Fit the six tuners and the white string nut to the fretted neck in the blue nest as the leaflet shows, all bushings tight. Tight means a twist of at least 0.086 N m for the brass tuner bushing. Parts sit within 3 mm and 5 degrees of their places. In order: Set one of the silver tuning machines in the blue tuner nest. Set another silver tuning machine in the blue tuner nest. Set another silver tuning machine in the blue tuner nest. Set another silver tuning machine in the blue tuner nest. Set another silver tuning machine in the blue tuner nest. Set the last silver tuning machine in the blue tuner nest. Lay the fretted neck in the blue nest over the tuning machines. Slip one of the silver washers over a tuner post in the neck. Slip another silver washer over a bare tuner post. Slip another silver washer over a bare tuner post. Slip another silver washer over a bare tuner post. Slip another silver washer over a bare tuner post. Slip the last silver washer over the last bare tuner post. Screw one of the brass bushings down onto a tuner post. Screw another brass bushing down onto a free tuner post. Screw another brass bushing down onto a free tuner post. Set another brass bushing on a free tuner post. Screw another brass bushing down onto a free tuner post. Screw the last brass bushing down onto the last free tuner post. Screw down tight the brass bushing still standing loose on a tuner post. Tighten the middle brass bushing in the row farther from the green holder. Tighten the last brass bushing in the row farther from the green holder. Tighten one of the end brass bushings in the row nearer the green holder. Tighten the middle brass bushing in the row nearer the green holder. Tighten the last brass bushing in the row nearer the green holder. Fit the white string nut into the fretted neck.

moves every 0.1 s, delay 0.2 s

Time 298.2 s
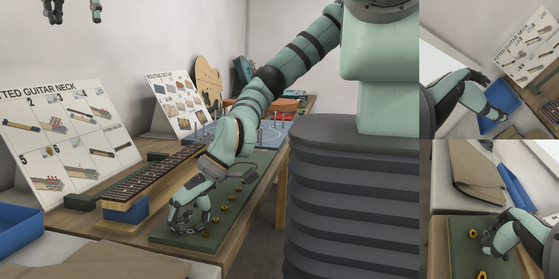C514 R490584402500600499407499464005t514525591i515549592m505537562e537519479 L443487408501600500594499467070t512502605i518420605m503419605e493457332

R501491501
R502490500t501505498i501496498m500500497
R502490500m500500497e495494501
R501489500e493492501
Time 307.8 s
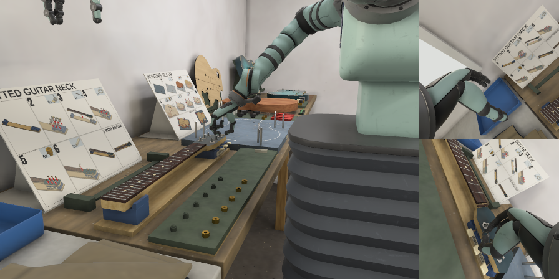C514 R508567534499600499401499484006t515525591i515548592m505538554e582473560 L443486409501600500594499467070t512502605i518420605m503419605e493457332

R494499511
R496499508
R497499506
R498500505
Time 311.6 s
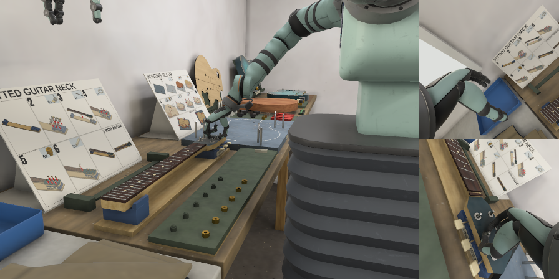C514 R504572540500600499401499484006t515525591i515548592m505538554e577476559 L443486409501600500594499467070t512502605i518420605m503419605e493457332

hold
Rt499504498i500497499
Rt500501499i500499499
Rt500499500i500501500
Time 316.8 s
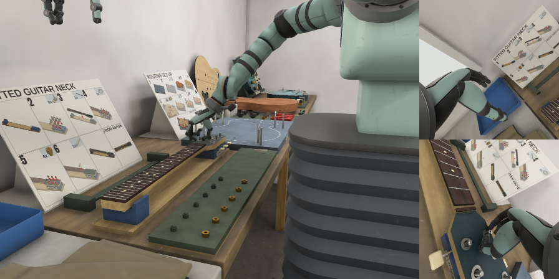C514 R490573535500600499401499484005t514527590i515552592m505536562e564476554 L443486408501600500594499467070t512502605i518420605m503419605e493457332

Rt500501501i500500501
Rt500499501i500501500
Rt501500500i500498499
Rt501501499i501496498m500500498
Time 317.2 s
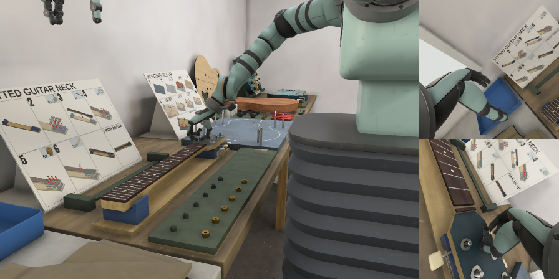C514 R490573535499600499401499484002t514529590i515549592m505536562e564476554 L443486408501600500594499467070t512502605i518420605m503419605e493457332

Rm500500497
Rt500502499i501495498
Rt500501500i500498499m500500497
R501498500i500498500
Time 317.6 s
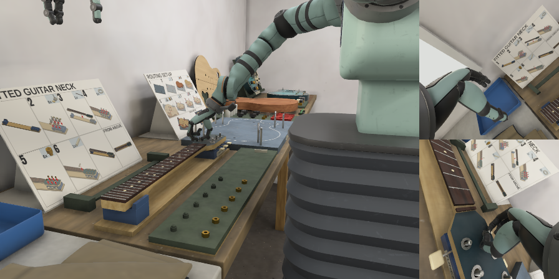C514 R490573535500600499401499484000t515529589i516547591m506536559e564476554 L443486409501600500594499467070t512502605i518420605m503419605e493457332

R501497500m500500498
R501497499
R501498498t500502500i500498499
R501498498i500497499
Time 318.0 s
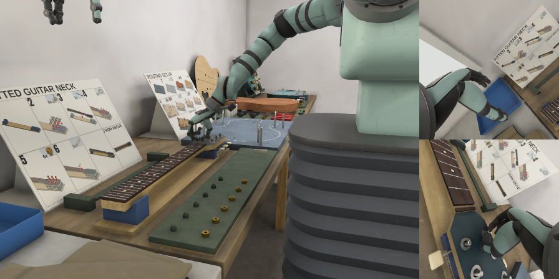C514 R490573535500600499401499484000t515529590i515547592m506537557e564476554 L443486409501600500594499467070t512502605i518420605m503419605e493457332

hold
Rt501503499
Rt501504498i501496498m500501499
Rm500501498
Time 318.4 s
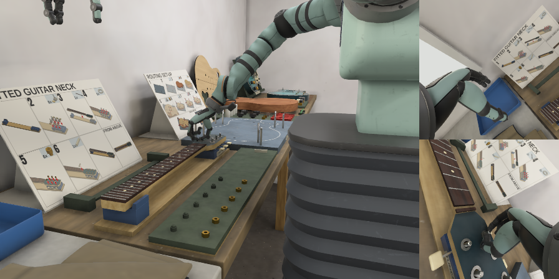C514 R490572535499600499401499484000t515529590i515547592m506536557e564476554 L443486409501600500594499467070t512502605i518420605m503419605e493457332

hold
hold
Rm500500499
hold
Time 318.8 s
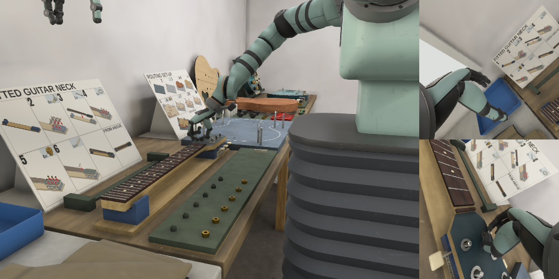C514 R490572535499600499401499484000t515530590i516547592m506537555e564476554 L443486409501600500594499467070t512502605i518420605m503419605e493457332

hold
Rt500503499
Rt500501499i500499499
Rt500499500i500501500
hold
Rt500498500i500502500
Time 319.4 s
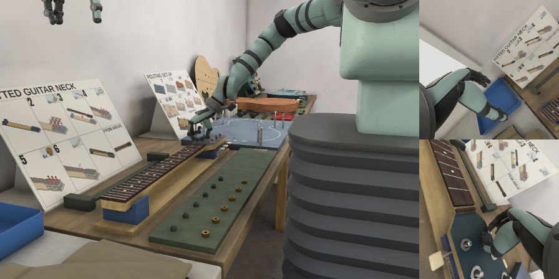C514 R490572535499600499401499484001t514529590i516547592m506537554e564476554 L443486409501600500594499467070t512502605i518420605m503419605e493457332

R501498500t500497500i499503500
Rt500495500i499507500m500500501
Rt500495500i499508499m500499504
R501498499t500497500m500500505
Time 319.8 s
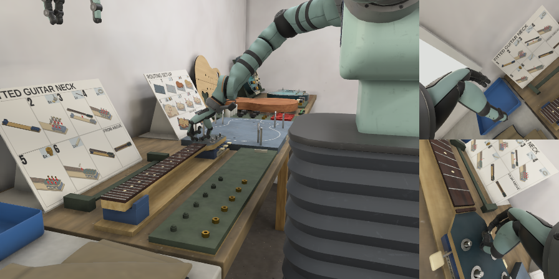C514 R490572535499600499401499484004t514527590i515549592m506537554e564476554 L443486408501600500594499467070t512502605i518420605m503419605e493457332

Ri500503500m500500505
Rm500500504
R501498499
R501497499m500500502
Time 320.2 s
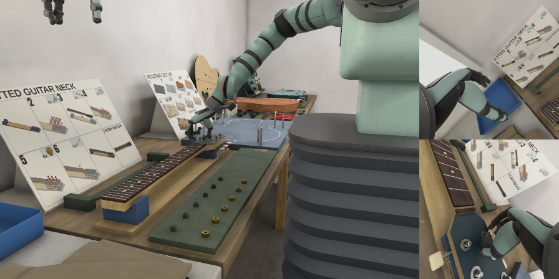C514 R490572535500600499401499484011t514523590i515556591m506537560e564476554 L443486409501600500594499467070t512502605i518420605m503419605e493457332

R501496500
hold
hold
hold
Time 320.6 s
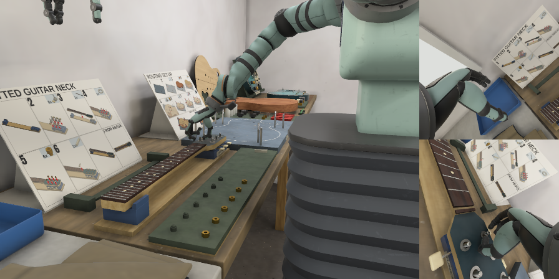C514 R490571535499600499401499484011t514523590i515556592m506537562e564475554 L443486408501600500594499467070t512502605i518420605m503419605e493457332

R501498499
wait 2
R502499499
hold
R503500500
R503501500
R502501499
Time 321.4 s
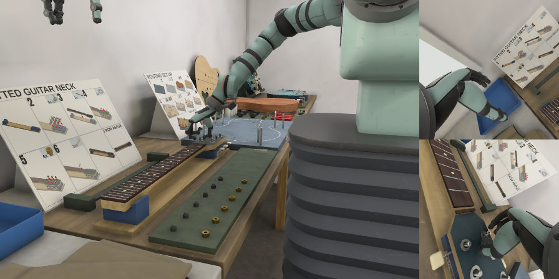C514 R491572535500600499401499484011t514523590i515556592m506537562e565476555 L443486408501600500594499467070t512502605i518420605m503419605e493457332

R502501499
R501501499
R501501500
R501500500
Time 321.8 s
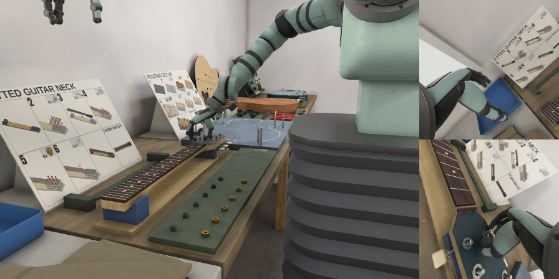C514 R491573535500600499401499484011t514523590i515556592m506537562e565477555 L443486409501600500594499467070t512502605i518420605m503419605e493457332

R500500499
Ri499500500
hold
R500499500
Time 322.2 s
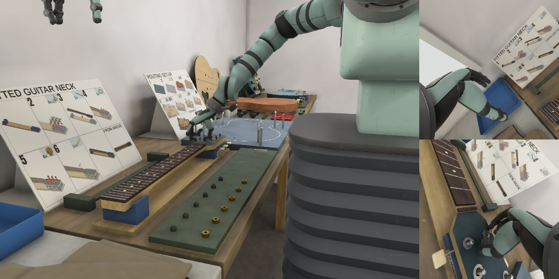C514 R491573534499600499401499484010t514523590i515555591m506537562e565477554 L443486408501600500594499467070t512502605i518420605m503419605e493457332

R499499500i499501501
hold
hold
hold
R500499499i499502501
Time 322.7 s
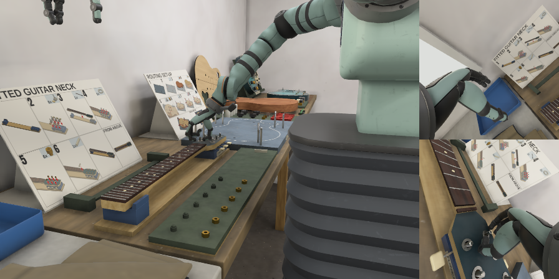C514 R490573534499600499401499484010t514523590i515555591m506537562e564477554 L443486408501600500594499467070t512502605i518420605m503419605e493457332

hold
R500500500
R500500500i499502502
Ri499502502
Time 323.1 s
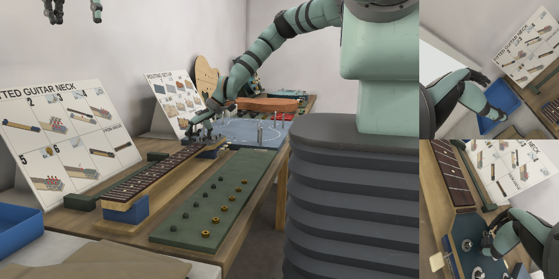C514 R490573534499600499401499484010t514523590i515555591m506537562e564477554 L443486408501600500594499467070t512502605i518420605m503419605e493457332

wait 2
Ri499503502
R501499500
R502498500
R503496500
R502493500
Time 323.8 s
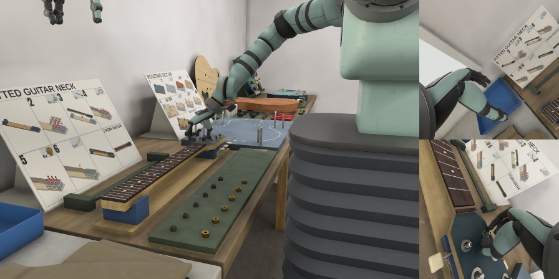C514 R490573534499600499401499484011t514523590i514555592m506537562e564476554 L443486408501600500594499467070t512502605i518420605m503419605e493457332

R502489499i500500499
R503487496500499500500i500499499
R504488494500497500500i500498499
R506490488500492500500i500499499
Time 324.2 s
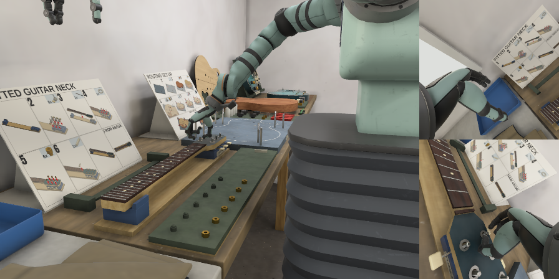C514 R491570534499600499401499484011t514523590i514557593m506537562e565473555 L443486409501600500594499467070t512502605i518420605m503419605e493457332

R508492482500488500500
R511495478500486500500
R512497475500484500500
R513498474500483500500
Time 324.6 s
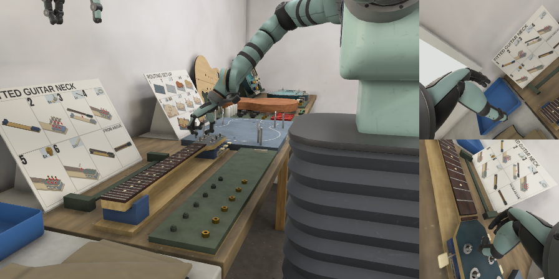C514 R493566528499600500405499470011t514523590i514556592m506537562e564469555 L443486408501600500594499467070t512502605i518420605m503419605e493457332

R513498473500483499500
R513498473499482499500
R512497474499482500500
R512497473500483500500
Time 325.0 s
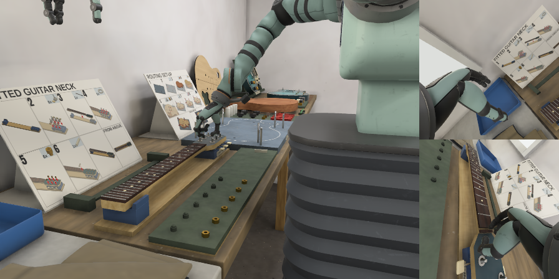C514 R500566515500600499418499443011t514523590i514556592m506537562e559464552 L443486409501600500594499467070t512502605i518420605m503419605e493457332

R513498474500483499500
R513499474500483499500
R513499474500483500500
R513501474500483500500
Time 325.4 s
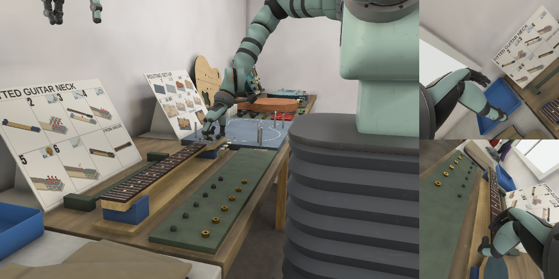C514 R504565505500600499433499426011t514523590i514556592m506537562e553461548 L443486408501600500594499467070t512502605i518420605m503419605e493457332

R512502475500483500500
R513503474500483499500
R513504474500483499500
R512505474500482500500
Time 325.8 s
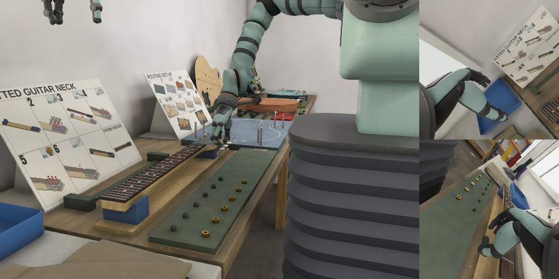C514 R510566494500600500455500411011t514523590i514556592m506537562e545460542 L443486408501600500594499467070t512502605i518420605m503419605e493457332

R512505474500482500500
R512504475500483500500
R512504475499483500500
R513504474500483500500
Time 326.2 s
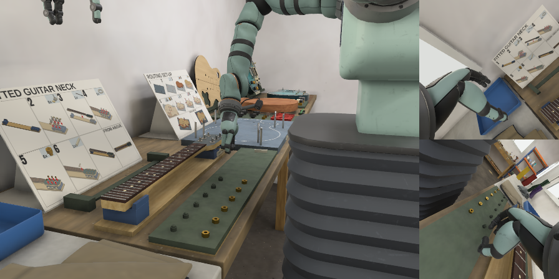C514 R515569482500600500481500402011t514523590i514556592m506537562e536461534 L443486408501600500594499467070t512502605i518420605m503419605e493457332

R513504474500484500500
R512503477500485500500
R510503480500487500500
R507502486500491500500
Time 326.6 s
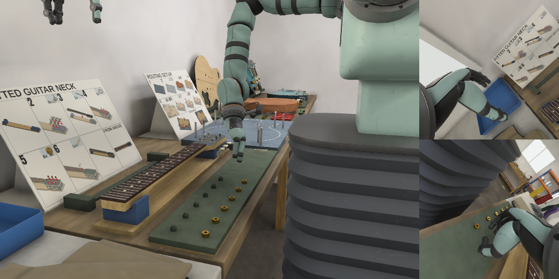C514 R520571471500600500506500400011t514523590i514556592m506537562e529462524 L443486408501600500594499467070t512502605i518420605m503419605e493457332

R505500492500494500500
R503499497
hold
hold
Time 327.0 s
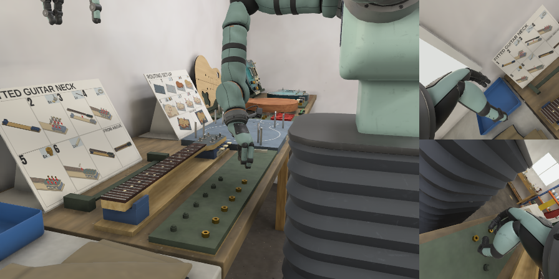C514 R523572465500600500519500402011t514523590i514556592m506537562e526462518 L443487408501600500594499467070t512502605i518420605m503419605e493457332

R501499500
hold
Rt500498504i500503505m499500504
Rt500489511i500513512m499504519
Rt500479514i503525513m499523537
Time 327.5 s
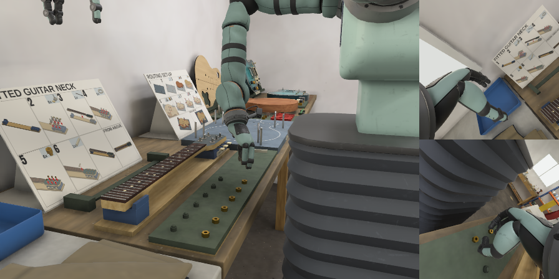C514 R523572465500600500519500402011t514523590i514556592m506537562e526462518 L443487408501600500594499467070t512502605i518420605m503419605e493457332

Rt501473510i503525508m499543537
Rt500477504i504517502m500547524
Rt499486500i504507500m502529508
Rt498493499i503504499m502517501
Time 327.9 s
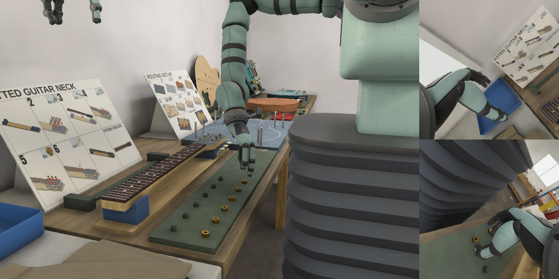C514 R523572465500600500519500402061t515500605i516583606m503564602e526462518 L443487408501600500594499467070t512502605i518420605m503419605e493457332

hold
hold
hold
Rt500501500i500499500m500499499
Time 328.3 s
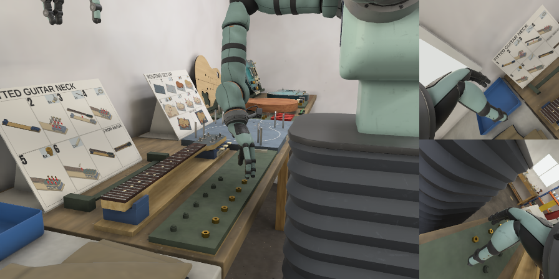C514 R523572465500600500519500402081t513490603i520588605m506589606e526462518 L443487408501600500594499467070t512502605i518420605m503419605e493457332

Ri500499500
R501500501t500505501i500498500m500498499
R501501501t500505501i500498500
R501501500t500510502i500495501m500497500
R501502500t500504501
R501503501t500508500i500492500m500492500
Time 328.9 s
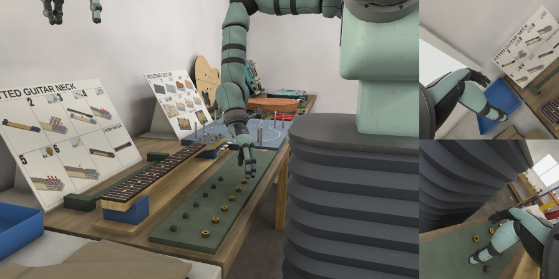C514 R523573465500600500519500402080t513494604i520586605m506587605e526463518 L443487408501600500594499467070t512502605i518420605m503419605e493457332

R501503501t500509500i500488500m500488501
R501503500t500510500i500489500m500487501
R501503500t500511500i500489500m500488500
R501502501t500506500i500494500m500488500
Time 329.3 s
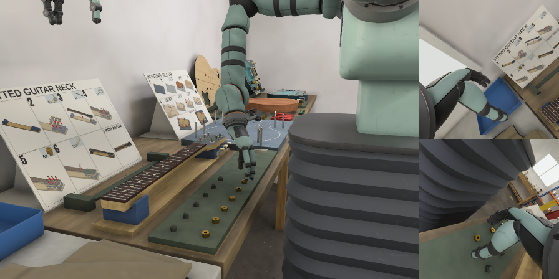C514 R522575465500600500519500402060t513504605i520575605m506578605e526465518 L443487408501600500594499467070t512502605i518420605m503419605e493457332

R501502501t500508500i500495500m500489500
R501502501t500503500i500495500m500495500
Rt500503500i500495500m500496500
Rt500503500i500495500
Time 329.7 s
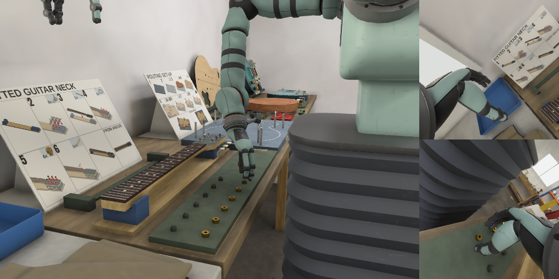C514 R522577465500600500519500402038t513514605i520566605m505563606e526466518 L443487408501600500594499467070t512502605i518420605m503419605e493457332

Rt500502499i500499499m500497499
R502499500t500507499i500497500m500495499
R502500500t500503500m500499500
Rt500502500i500499500m500499500
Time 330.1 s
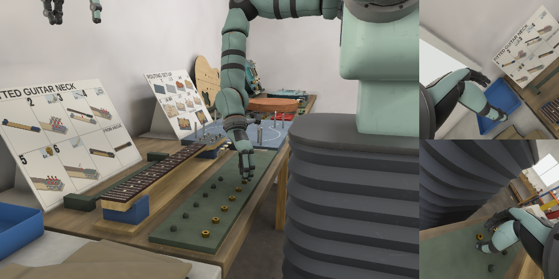C514 R522577465500600500519500402031t513517604i520562605m505560605e526467518 L443487408501600500594499467070t512502605i518420605m503419605e493457332

R501499501i500499500m500501500
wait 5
R501499501
hold
hold
Rt499501500i500498500m500498500
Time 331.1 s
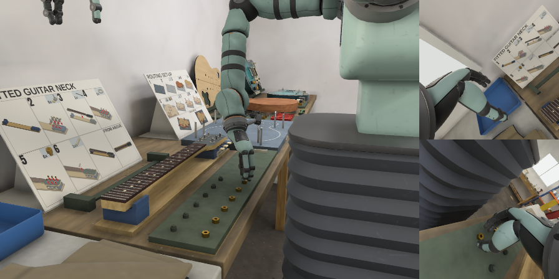C514 R522577466500600500519500402028t513519604i520560605m505559605e526467518 L443487408501600500594499467070t512502605i518420605m503419605e493457332

R501500501t500503500m500499500
R502501501t500511498i500495499m500495499
R502502500t500502500i500499500m500499500
R502503500t500508498i500495499m500496499
R502503501t500496501i500502501m500502501
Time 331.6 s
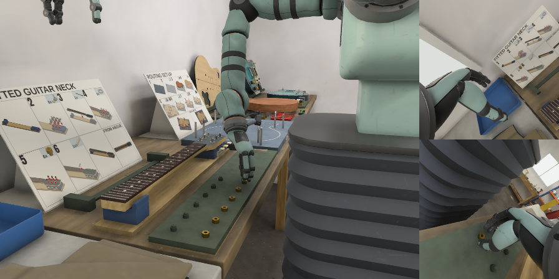C514 R523578466500600500519500402018t513525603i520556605m505556604e526468518 L443487408501600500594499467070t512502605i518420605m503419605e493457332

R502502501t500496501
R501502500m500502501
R501501500
R501500500
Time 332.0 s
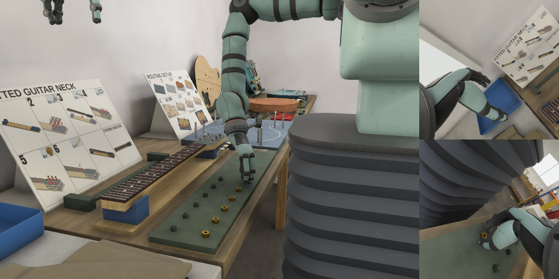C514 R523580466500600500519500402023t513522604i520558606m505558605e526469519 L443487408501600500594499467070t512502605i518420605m503419605e493457332

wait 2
Rt500504500i500496500m500497500
Rt500506500i500494500m500495500
Ri500493500m500495500
Rt500505500i500493500m500495500
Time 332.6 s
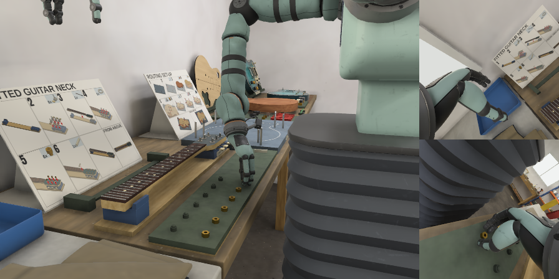C514 R523580466500600500519500402019t513524605i520555606m505555605e526470518 L443487408501600500594499467070t512502605i518420605m503419605e493457332

Rt500504500i500493500m500495500
Rt500504500i500493499m500495500
Rt499500500i500498499
Rt501510497i499494498m500496498
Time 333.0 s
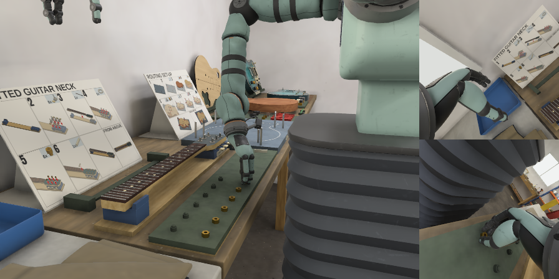C514 R523580466500600500519500402009t513528605i520548606m506550606e526470518 L443487408501600500594499467070t512502605i518420605m503419605e493457332

Rt502520492i498491496m499492495
Rt503528487i497487494m499488493
Rt503526488
Ri497487495m499487494
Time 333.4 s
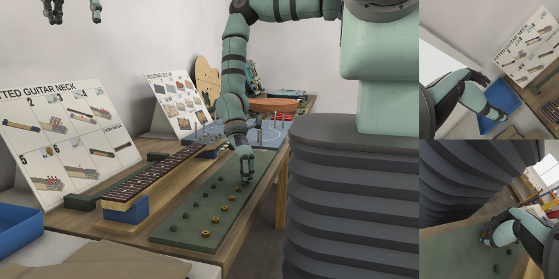C514 R523580466500600500519500402004t513531604i520546605m505549605e526470518 L443487408501600500594499467070t512502605i518420605m503419605e493457332

hold
R501499500
R501498501
R500496501
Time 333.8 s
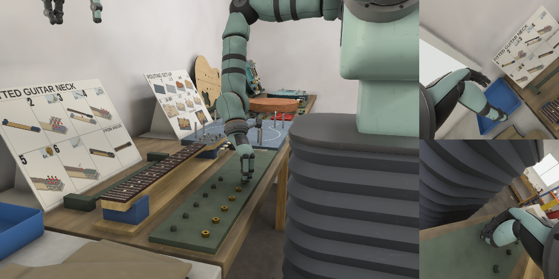C514 R523579466500600500519500402000t513535603i518543605m504548605e526469518 L443486408501600500594499467070t512502605i518420605m503419605e493457332

R500494501
R500493501
R500492500
R500491500
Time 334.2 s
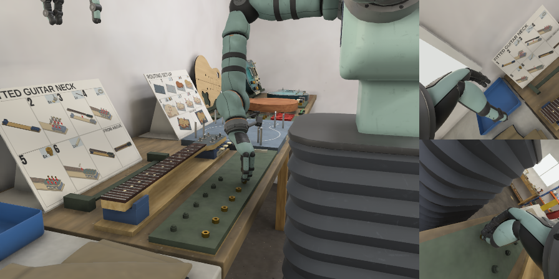C514 R523578466501600500519500402000t512535603i518543605m504548605e526468519 L443487408501600500594499467070t512502605i518420605m503419605e493457332

R501491500
R501491501
R501492501
R501494500
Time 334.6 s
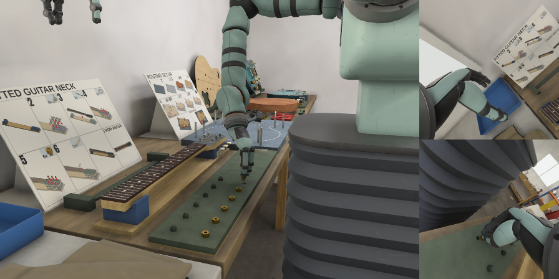C514 R523574466500600500519500402000t511535603i518542604m503548605e526464519 L443487408501600500594499467070t512502605i518420605m503419605e493457332

hold
hold
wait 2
R502500501499500499500
R502501501499500498500
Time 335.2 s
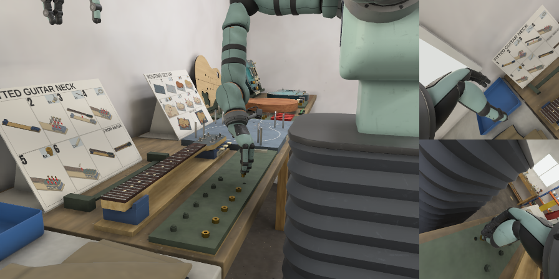C514 R523573466500600500519500402000t511535603i518542604m503548605e526463519 L443487408501600500594499467070t512502605i518420605m503419605e493457332

R501502500500500498500
R501503500500500498500
R502503501499500497500
R502503501499500497500
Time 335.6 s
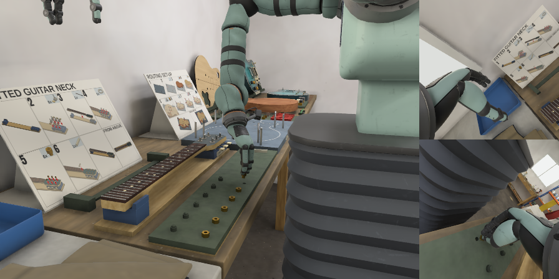C514 R523574466503600499519499402000t511535603i518542604m503548605e525464517 L443486408501600500594499467070t512502605i518420605m503419605e493457332

R502503500500500497500
R501503500500500498500
R501502500500500498500
hold
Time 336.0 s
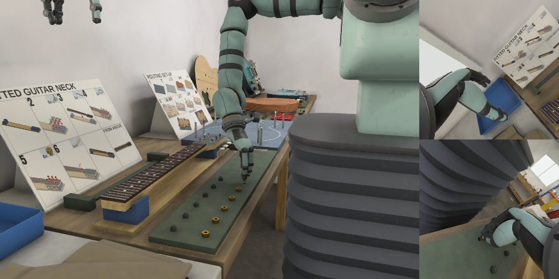C514 R523576466508600499519497402000t511536603i518542604m503548605e524466516 L443487408501600500594499467070t512502605i518420605m503419605e493457332

R502500501
hold
hold
R501499500
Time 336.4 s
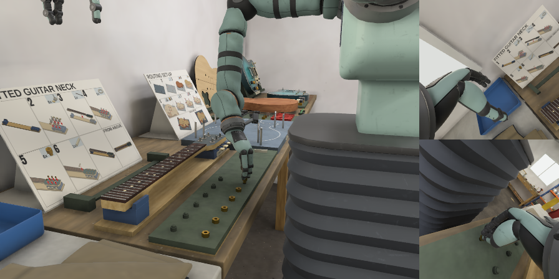C514 R524577466509600499519497402000t511536603i518542604m503548605e524467515 L443487408501600500594499467070t512502605i518420605m503419605e493457332

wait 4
R501499500
R500499500
hold
R501500500
R501501500499500500500
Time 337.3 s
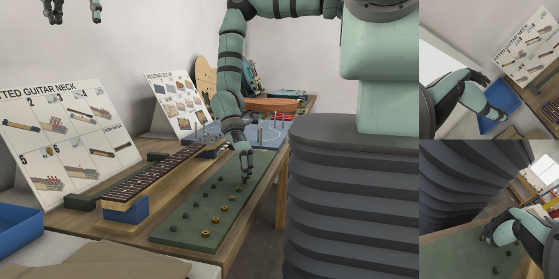C514 R523577466509600499519497402000t511536603i518542604m503548605e524467515 L443487408501600500594499467070t512502605i518420605m503419605e493457332

R501502501
R501502501500500500500
hold
R501503500
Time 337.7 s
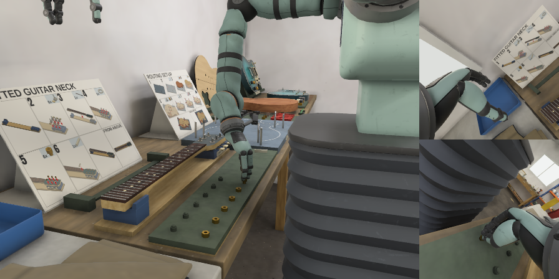C514 R523578466509600498519496402000t511535603i518541604m503548605e524467515 L443486408501600500594499467070t512502605i518420605m503419605e493457332

hold
hold
R501502501
hold
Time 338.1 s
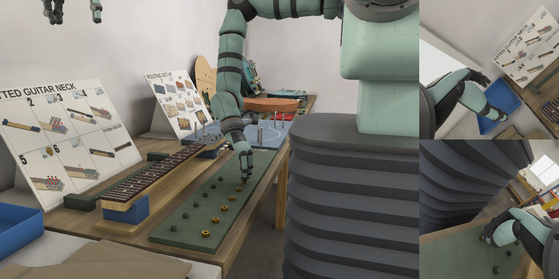C514 R523578466510600498519496402000t511535603i518541604m503548605e524467515 L443486408501600500594499467070t512502605i518420605m503419605e493457332

R501501501
R501500501
hold
R502500501
hold
